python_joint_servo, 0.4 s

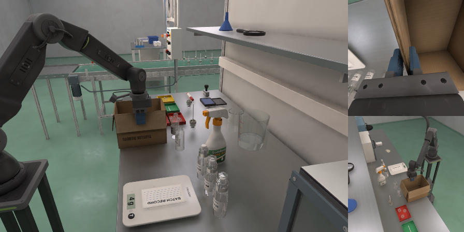R joints -40 36 92 0 52 40, 399 270 130, 0 0 -100, 0 100 0, 17. Camera 384 -565 522, 16 89 -42, 98 -19 -2
arm.servo_j([-0.696, 0.635, 1.609, 0.002, 0.902, 0.697])
arm.gripper.move(0.017)

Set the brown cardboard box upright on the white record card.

arm.servo_j([-0.695, 0.619, 1.605, 0.005, 0.920, 0.695])
arm.gripper.move(0.012)
